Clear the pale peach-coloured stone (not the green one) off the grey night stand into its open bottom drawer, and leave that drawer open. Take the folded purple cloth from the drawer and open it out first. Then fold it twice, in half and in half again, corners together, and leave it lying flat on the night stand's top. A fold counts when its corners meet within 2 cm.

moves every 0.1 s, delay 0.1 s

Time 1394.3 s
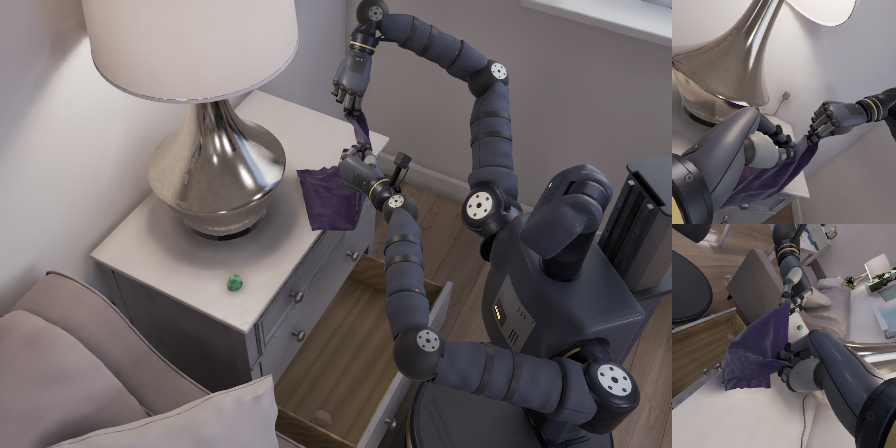C549 R511766567479598503479499402000t518551620i528557626m505540619r490542556l478542551e591753577 L517765533516522596598510482000t514460625i524452625m507450626r490457556l478458551e539766403

R496482498499503500500 L498482498503501500500e502492498
R498487499499502501500 L498488498502501500500e502492498
R499492499 L498492499e502493499
R499496500 L499496499501500500500e501496499
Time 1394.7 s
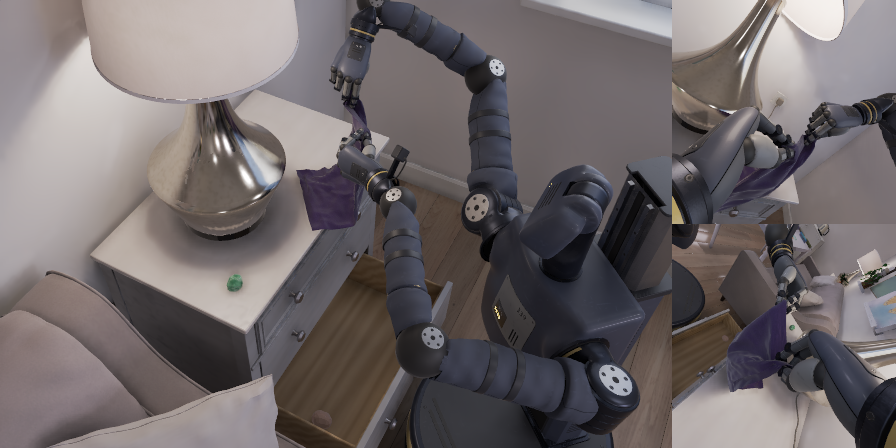C549 R510758566479598503475497403000t518551620i528557626m505540619r490542556l478542551e588749575 L516757532517518597598510481000t514460625i524452625m507450626r490457556l478458551e540762402

Le500499499
hold
hold
hold
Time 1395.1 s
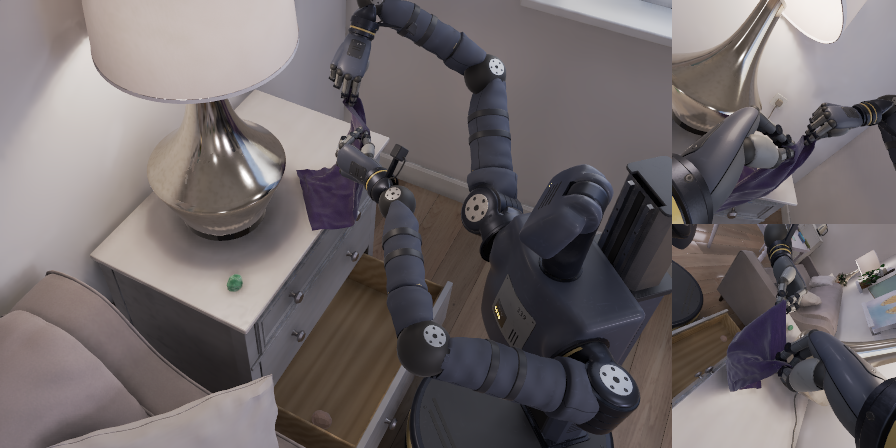C549 R510757566479598502475497403000t518551620i528557626m505540619r490542556l478542551e588748575 L516756532517517597598511481000t514460625i524452625m507450626r490457556l478458551e540761402

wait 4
R500497499 L500497500
R500492499e500493500 L500492500e500492500
R501486500e500486501 L501486500e499486500
R501480500e500481501 L501481499e499481500
R500476500e499477499 L501476499e501477500
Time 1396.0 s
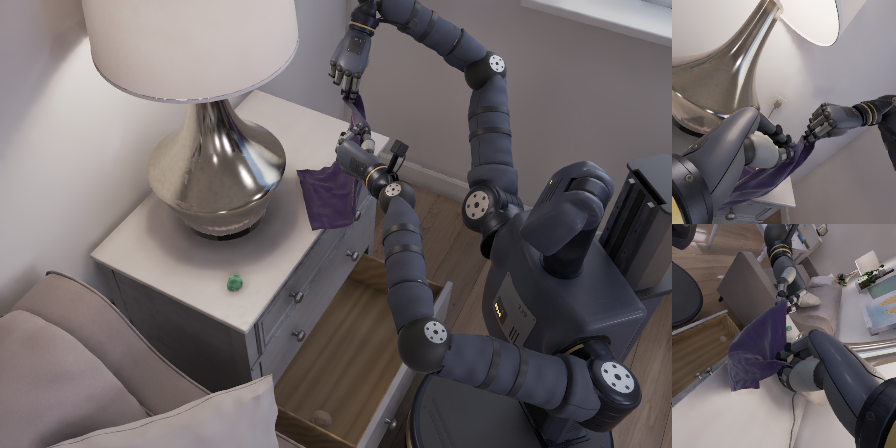C549 R510753566479598502475497403000t518551620i528557626m505540619r490542556l478542551e588745575 L516752532517517597598511481000t514460625i524452625m507450626r490457556l478458551e540757402

R500475500e498476498 L500474499e501475500
R500477500e499479499 L500477499e501478500
R500480500e499480500 L500480500e500480500
R500481500e500480500 L500480500e500480500
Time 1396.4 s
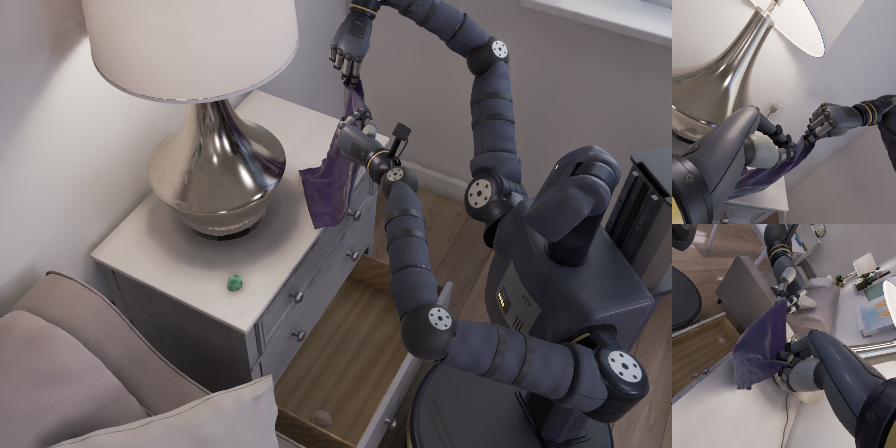C549 R510743566479598502475497403000t518551620i528557626m505540619r490542556l478542551e588735574 L516742532517517597598511481000t514460625i524452625m507450626r490457556l478458551e541747402

R500481499e500481501 L500481500e499482500
R500479499e500480500 L500479499e500480500
R500480500e500480500 L500480499e500481500
R501481500e500481500 L500481499e500482500
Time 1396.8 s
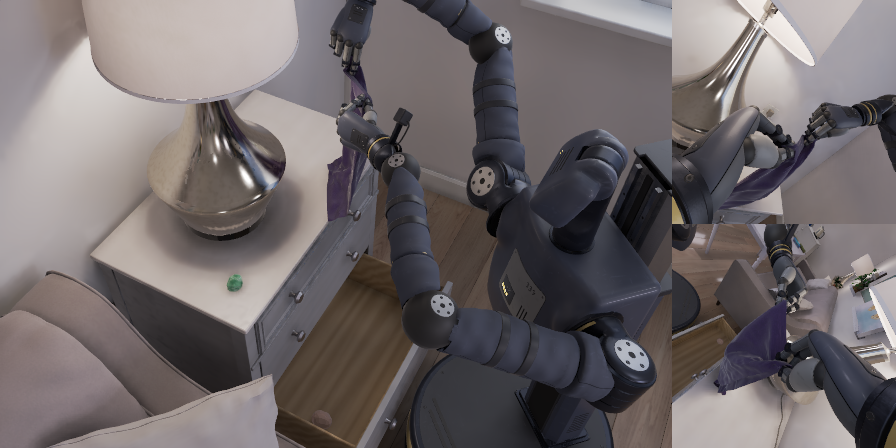C549 R510734566479598502475497403000t518551620i528557626m505540619r490542556l478542551e587726574 L516733532517517597598511481000t514460625i524452625m507450626r490457556l478458551e541738402

R500482500e500482500 L501482500e500482500
R500482500e500482500 L500482500e500482500
R500481500e500482500 L500482499e500482500
R500481499e500482500 L500481499e500482500
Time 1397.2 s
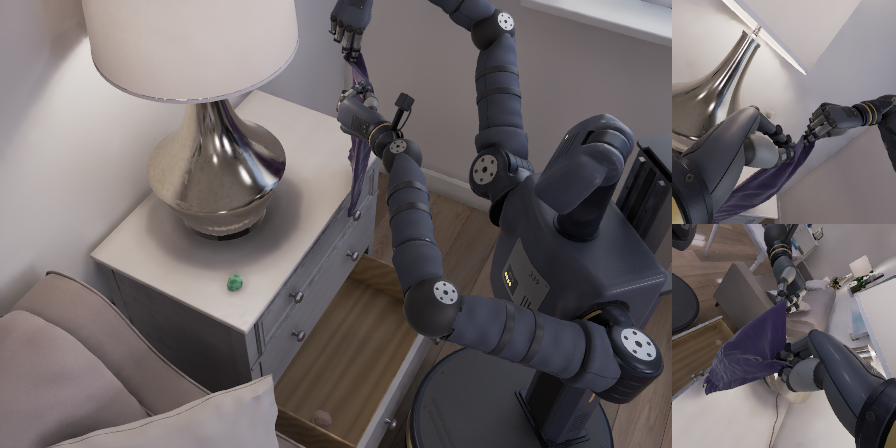C549 R510726566479598502475497403000t518551620i528557626m505540619r490542556l478542551e588718574 L516725532517517597598511481000t514460625i524452625m507450626r490457556l478458551e541730402

R500482499e500482500 L500482499e499483500
R500485500e501483501 L500484500e499485500
R500490500e502487502 L501490500e498489500
L501496500e499494499
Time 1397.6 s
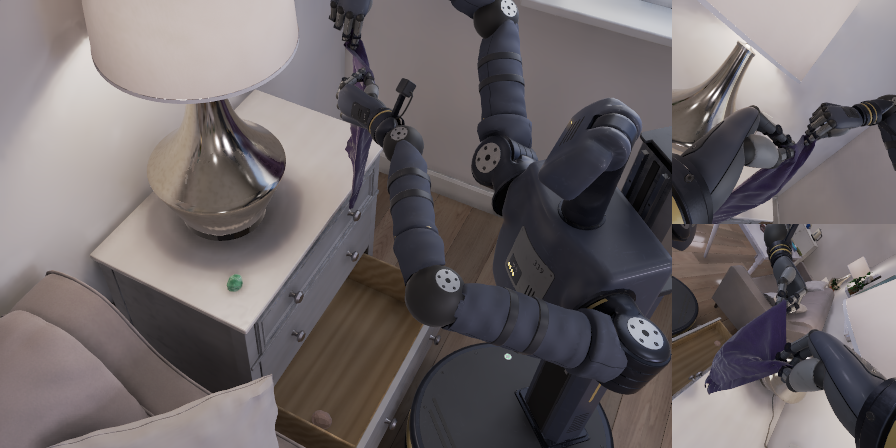C549 R510718566479598502475497403000t518551620i528557626m505540619r490542556l478542551e588710574 L516717532517517597598511481000t514460625i524452625m507450626r490457556l478458551e540722402

Le500498499
hold
hold
hold
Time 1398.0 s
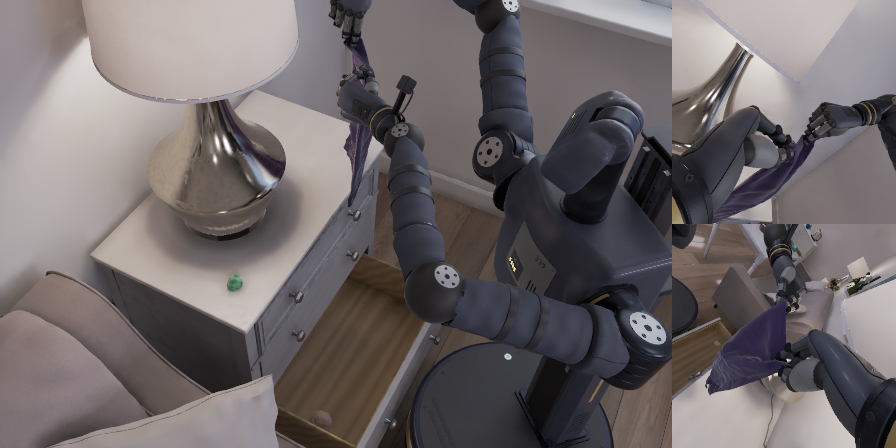C549 R509717566479598502475497403000t518551620i528557626m505540619r490542556l478542551e588709575 L516716532517517597598511481000t514460625i524452625m507450626r490457556l478458551e540721402

hold
hold
hold
hold
hold
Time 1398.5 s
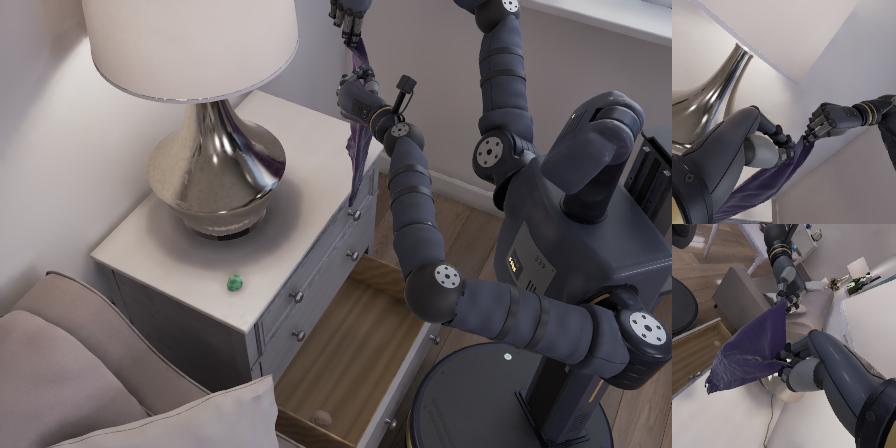C549 R510717566479598502475497403000t518551620i528557626m505540619r490542556l478542551e588708575 L516716532517517597598511481000t514460625i524452625m507450626r490457556l478458551e540720402

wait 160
R501500500499501500500 L500498499
R501500499 L500497498
R502501497498502501500 L501495497500500499500
R502503496498504502500 L502493497
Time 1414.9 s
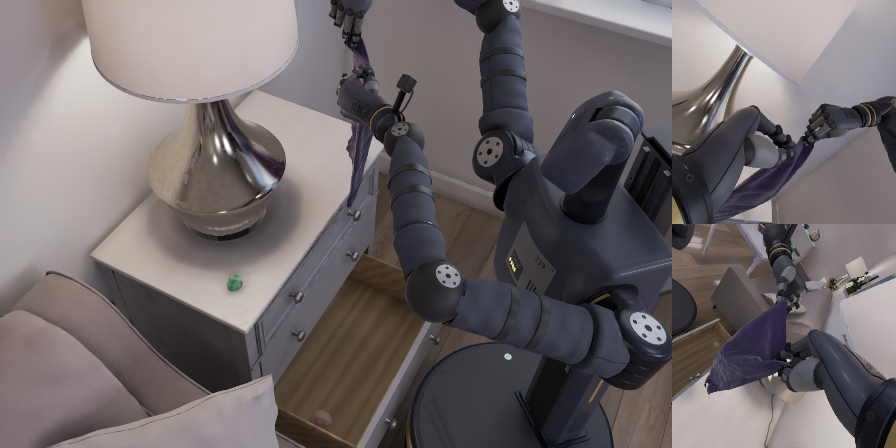C549 R510717566479598501474496404000t518551620i528557626m505540619r490542556l478542551e588709575 L516715532517517597598510481000t514460625i524452625m507450626r490457556l478458551e540720402

R503504495497505502500 L502491496
R504504493496505502500 L502489495
R504504492496506503500 L502488494500500499500
R504504492496506503500 L502489495
